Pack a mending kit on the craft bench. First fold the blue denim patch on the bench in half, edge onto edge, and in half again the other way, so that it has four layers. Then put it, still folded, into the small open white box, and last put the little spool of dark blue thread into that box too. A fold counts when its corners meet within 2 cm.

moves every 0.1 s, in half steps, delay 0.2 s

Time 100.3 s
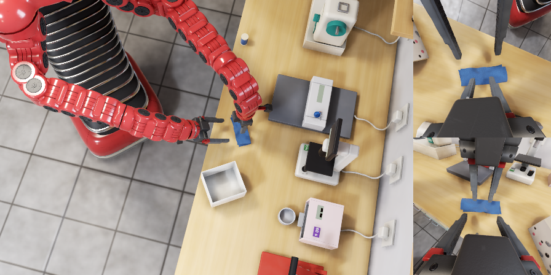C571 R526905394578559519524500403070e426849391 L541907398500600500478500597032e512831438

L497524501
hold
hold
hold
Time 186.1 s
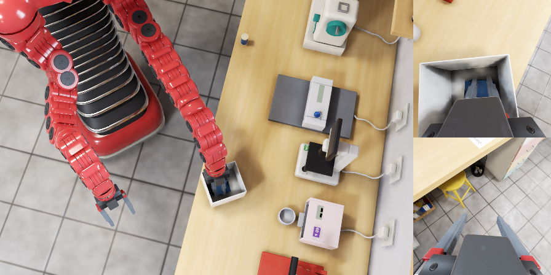C571 R437897310525588459415500448070e391857373 L521911335513592462405500468020e488839404

L498496506
L498494506e492498495
L504494512e498512499
L506494516e505526510
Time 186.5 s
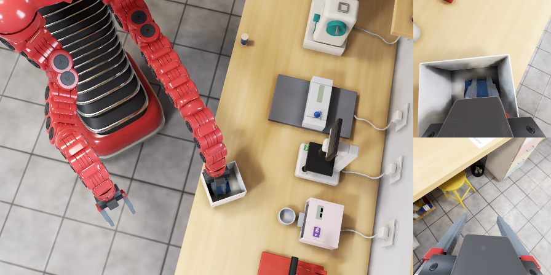C571 R437897310525588459415500448070e391857373 L521911335513592462405500468020e488839404

L515496521e517534518
L519500522
R498498503 L520498520
L521496519
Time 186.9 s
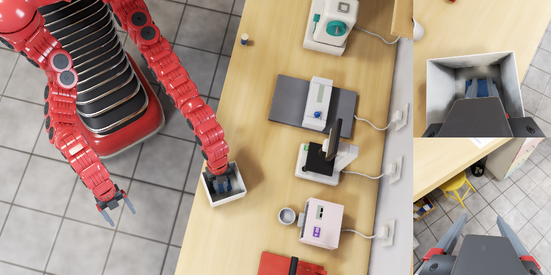C571 R437897310525588459415500448070e391857373 L523911337513592463405500468020e488844406

L519500519
L517500518
L514498516
L508498513500498500500
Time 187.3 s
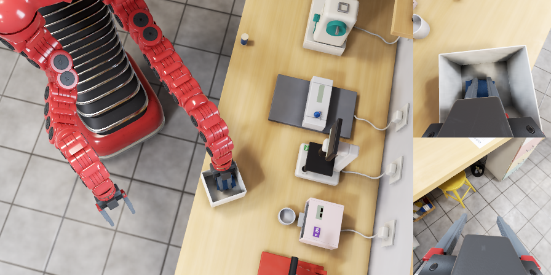C571 R437897310525588459415500448070e391857373 L527911340513592462405500468020e490847408

L508498510500492500500
L507496507500484500500
L506494509500478500500
L506496509500478500500
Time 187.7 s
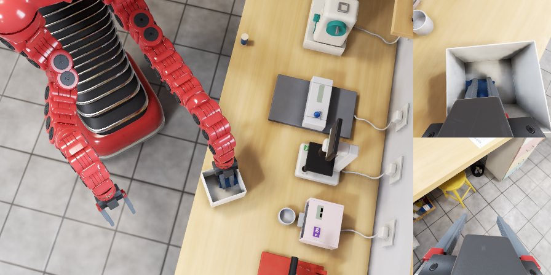C571 R437897310525588459415500448070e391857373 L529911342514592463406500465020e491848410

hold
L499500504500492500500
hold
hold
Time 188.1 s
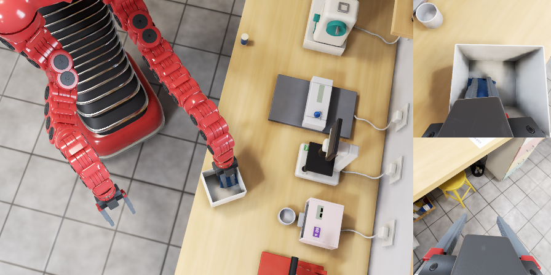C571 R437897310525588459415500448070e391857373 L530911343518592465411500455020e490849409

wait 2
L499500502
L499502502
L499504502
L499504502
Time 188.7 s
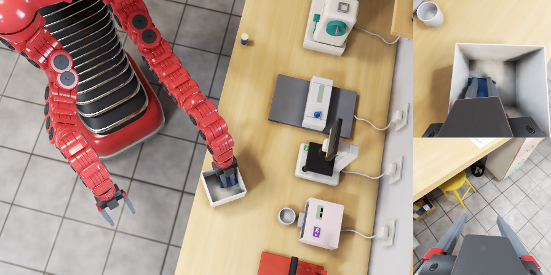C571 R437898310525588459415500448070e391857373 L530911344518592465411500454020e489850409

hold
hold
hold
L499486502
L498468503500502500500
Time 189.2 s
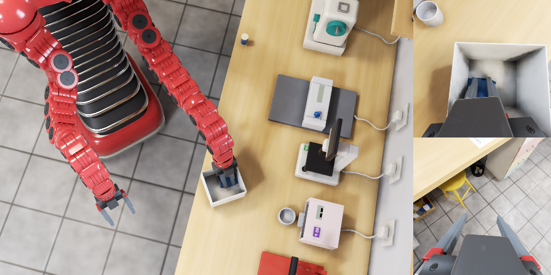C571 R437897310525588459415500448070e391857373 L530911343518592465411500454020e489850409

L495446504500504500500
L492432505500508500520
L490416505500510500500
L488402504502514501500
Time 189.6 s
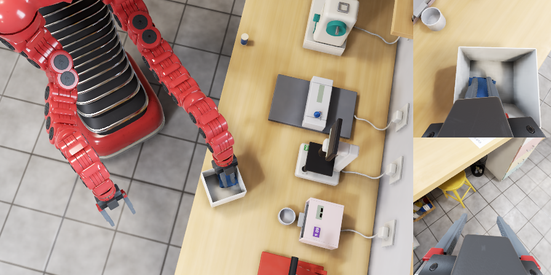C571 R437898310525588459415500448070e391857373 L529906344518592464411500455020e489849410

L488394500502516501500
L488400497503516502500
L491414496503512502500
L492436497503508502500
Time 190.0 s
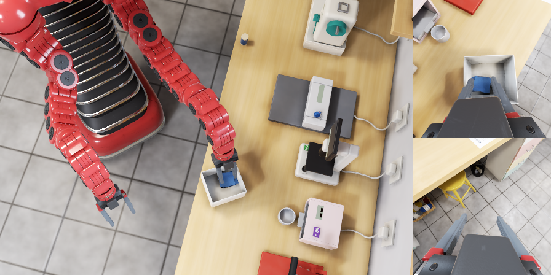C571 R437897310525588459415500448070e391857373 L528890344515592463407500463040e490841410

L496458499
L497482501502502501500
L499492502
hold
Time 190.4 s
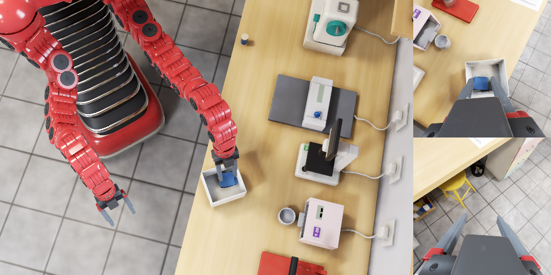C571 R437897310525588459415500448070e391857373 L526880344513593464406500467040e491829409

hold
L511496519500498500514
L527496539498494499500
L548498569498490499500
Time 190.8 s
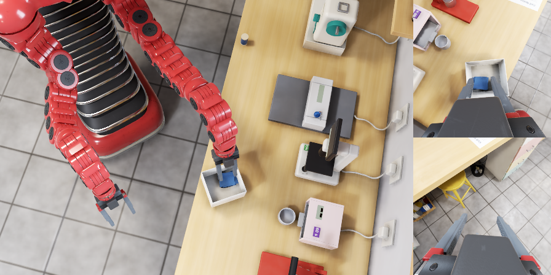C571 R437898310525588459415500448070e391857373 L527880344512593464406500467040e492828409

L561502590498486499500
L570502605498484499500
L573502607498482499500
L558502590500486500500
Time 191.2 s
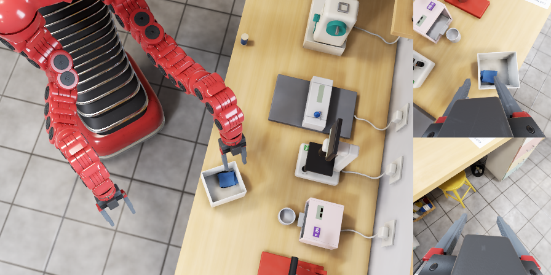C571 R437898310525588459415500448070e391857373 L535879355516592464408501461054e495835415

L542500568500490500500
L526504552502492501500
L523500546500492500500
L521498545500492500500
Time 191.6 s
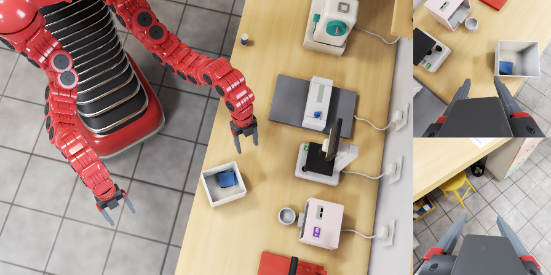C571 R437897311525588459415500448070e391857373 L545880370519591464411501454054e502841425

L521500552500492500500e506500535
L517502561500492500500e501498546
R497498501 L516504570500490500500e502504556
L517504580499490497500e502508566
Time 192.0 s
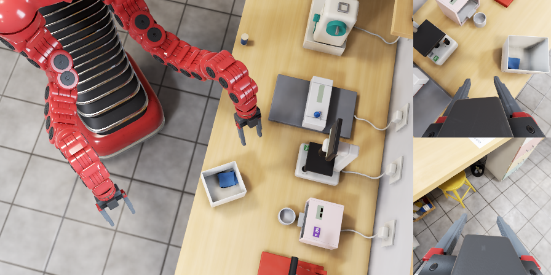C571 R437897310525588459415500448070e390857373 L548880377521591465413501450054e504843431

L517508599499488497500e505514587
R499498502 L517508616499486497500
L517510632498482499500
R501496503 L517510635498482499500e526520636
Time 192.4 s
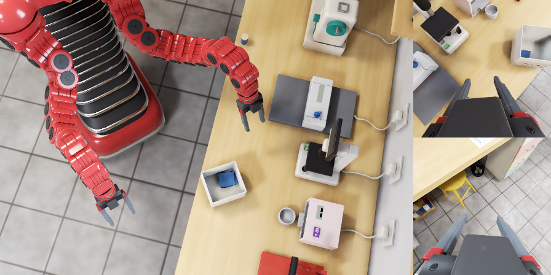C571 R437898310525588459415500448070e391857373 L552881393524591466417501444054e505844444

R499496502 L516514637499484502500e526520636
L516512637499484502500e525520631
L516514637499484502500e517522628
L515514639497482501500e512522625
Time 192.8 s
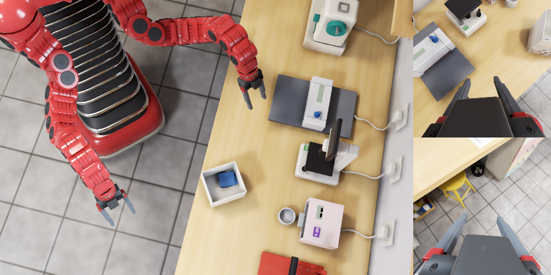C571 R437897311525588459415500448070e391857373 L555883416529590468423502436054e508847468

L512512636497484501500
R497498501 L502514637497482501500
L488516635497482501500
L474516636497482501500
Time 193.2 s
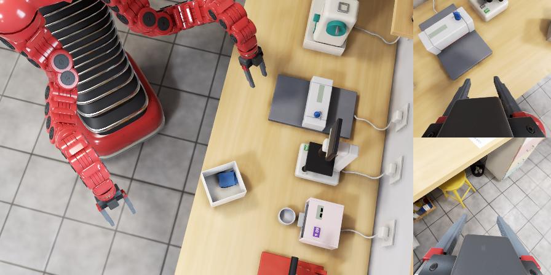C571 R437897310525588459415500448070e391857373 L557886437533589470430502429054e510850491

L466516633498482499500
L463516631497482498500
Re503500499 L461518630496482499500e443522611
Re502500501 L460518631496482499500e437526604
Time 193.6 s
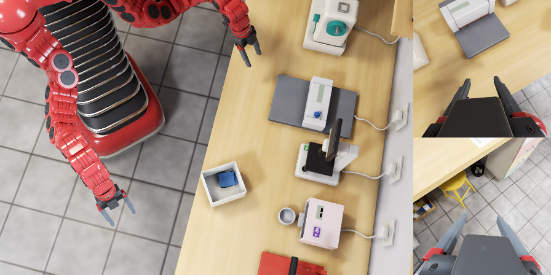C571 R437898310525588459415500448070e391857373 L553889463538589473439502421054e503852514

L462514628496482499500
L465512620498482499500
L472510599498486499500
L478506574497490501500
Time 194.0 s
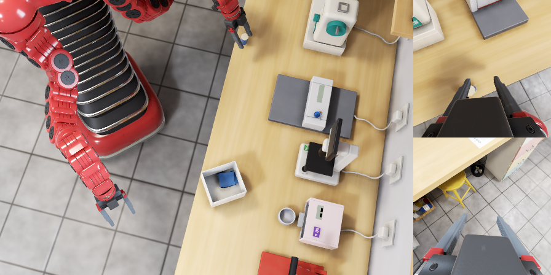C571 R437898310525588459415500448070e391857373 L546893485541588476448501414054e491855533

L487504542
L492500519500498500500
hold
hold
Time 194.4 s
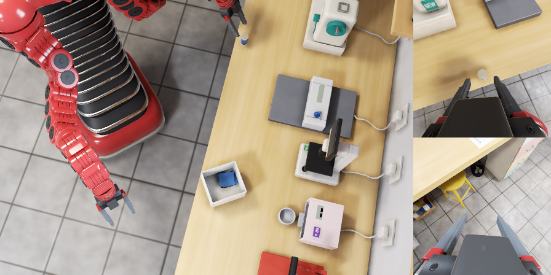C571 R437898310525588459415500448070e391857373 L543894497542588477453500412054e482857543

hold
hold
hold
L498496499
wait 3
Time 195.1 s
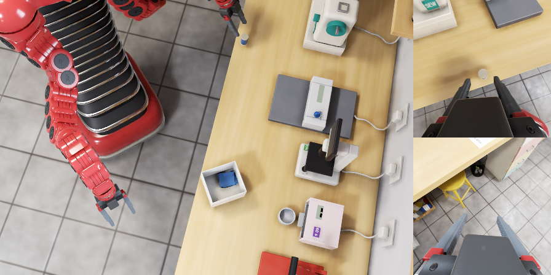C571 R437898310525588459415500448070e391857373 L542895497543588478454500411054e481857543

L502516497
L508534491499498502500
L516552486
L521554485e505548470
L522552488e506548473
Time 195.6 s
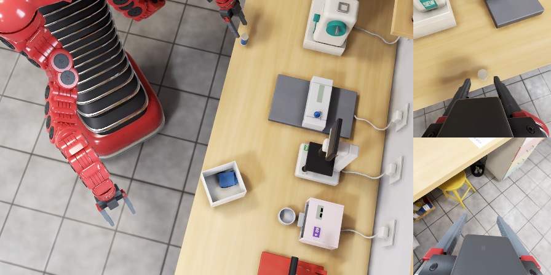C571 R437897310525588459415500448070e391857373 L543896497543588478454500411054e481858542

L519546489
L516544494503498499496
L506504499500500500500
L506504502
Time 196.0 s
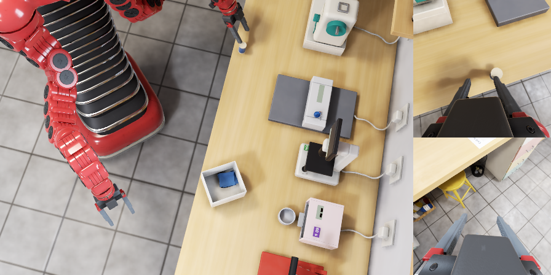C571 R436897311526587459415500448070e391857373 L546903494543587476454498411054e483865538

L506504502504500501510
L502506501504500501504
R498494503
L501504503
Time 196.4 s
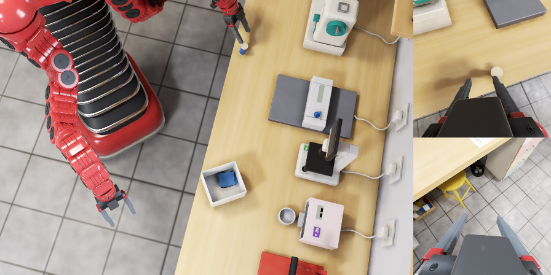C571 R437898310525588459415500448070e391858373 L547903494543587474453496412050e483865539

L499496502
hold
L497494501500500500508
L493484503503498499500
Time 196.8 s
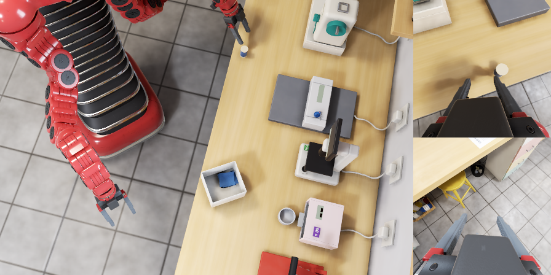C571 R437897310525588459415500448070e391857373 L547904494542587475453497412054e483865538

L491466503507498500500e508464503
L484460485507496500500e513456494
L477468454e517456478
L478486435502498501500e517472466
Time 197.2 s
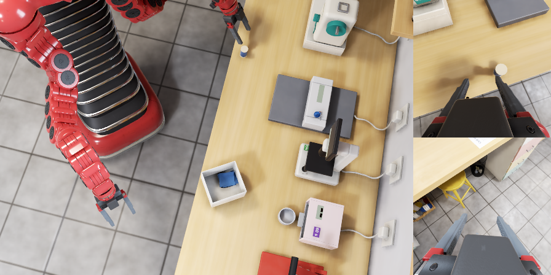C571 R437897310525588459415500448070e391857373 L546901494543587477454499411062e483863539

L480496435
L487502458
L491500480
hold
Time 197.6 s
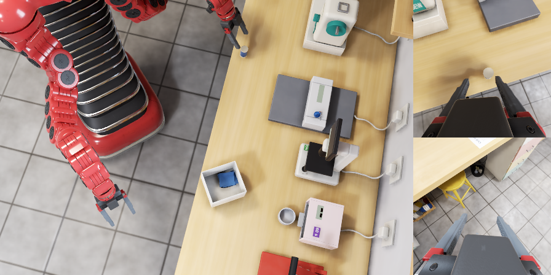C571 R437898310525588459415500448070e391857373 L543898485543588480455501411062e486857535

hold
hold
L505512496
L513526492498502499500e502528482
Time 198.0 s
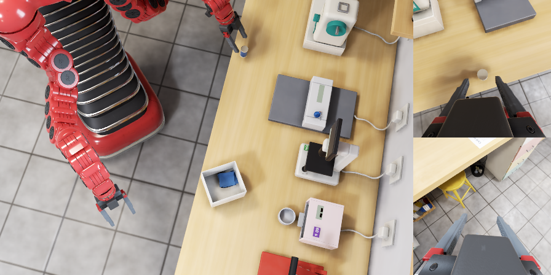C571 R437897310525588459415500448070e391857373 L542898482543588479455501411062e487857533

L517538489e505546474
L519540489e504546476
L517538489
L515532491
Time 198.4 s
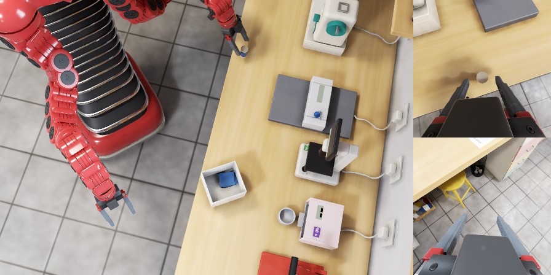C571 R437897310525588459415500448070e391857373 L545903481542588478455500411062e487861531

L509518494
hold
hold
L496498502500500500496
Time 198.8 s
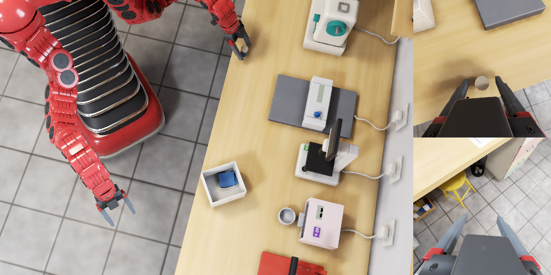C571 R437897310525588459415500448070e391857373 L548909479543588478454500411062e487866528

hold
L499498502500500500496
hold
L499498502500500500496
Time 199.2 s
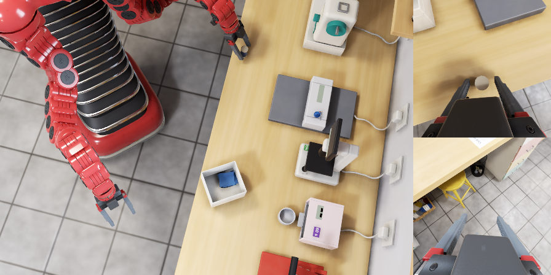C571 R437897310525588459415500448070e391857373 L548909479543588478454500411058e487866528

L497498501
L497498501500500500496
hold
L497496501500500500496
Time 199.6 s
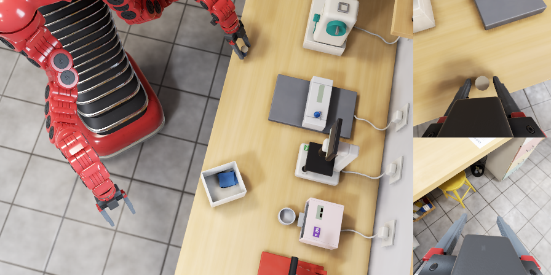C571 R437897310525588459415500448070e391857373 L548909479542588478454500411047e487866528

hold
L497498501500500500496
hold
L499498502500500500496
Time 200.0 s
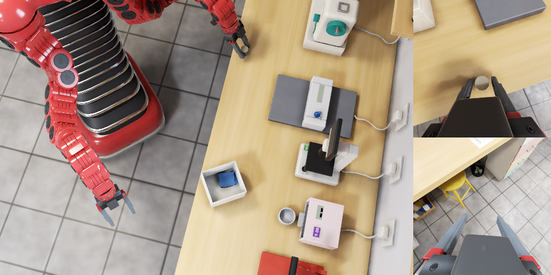C571 R437897310525588459415500448070e391857373 L548909479542588479454500411043e487866528

hold
L499496502498500499496
hold
L497498501500500500496
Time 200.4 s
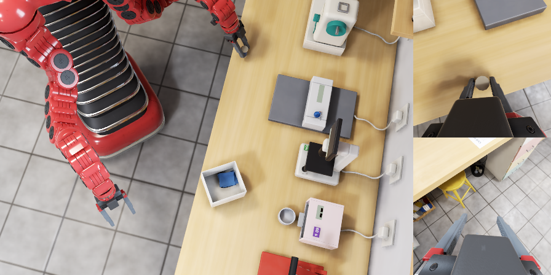C571 R437897310525588459415500448070e391857373 L548909480542588479454500411031e487866528

hold
L497498501500500500496
hold
hold
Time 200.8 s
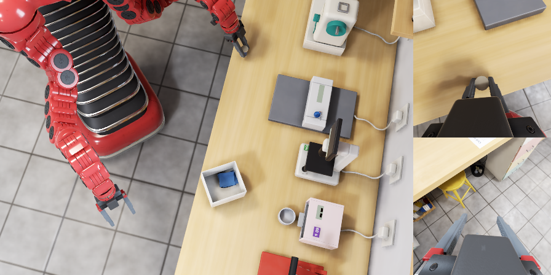C571 R437897310525588459415500448070e391857373 L548909480542588478454500411028e487866528

hold
L499476494500502500500
L502452487500504500500
L505422470501508498500e545454482
Re502500501 L510406452500512500500e553432470
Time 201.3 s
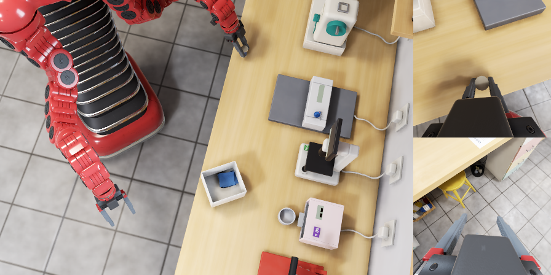C571 R437898310525588459415500448070e391857373 L548908479542588478454500411028e487866528

L515416422500516500500e561434447
Re503498502 L519434393500518500500e562454419
Re503498502 L520456374501522498500e560476393
L520464370501522498500
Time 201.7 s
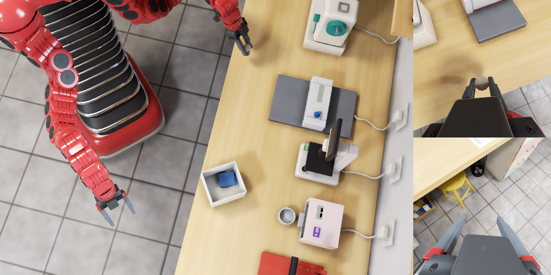C571 R437897310525588459415500448070e391857373 L549896474541588476450500414028e496856524

L520464370499522497500
L518464369499520497500
L514466368499520497500
L509468368499520497500
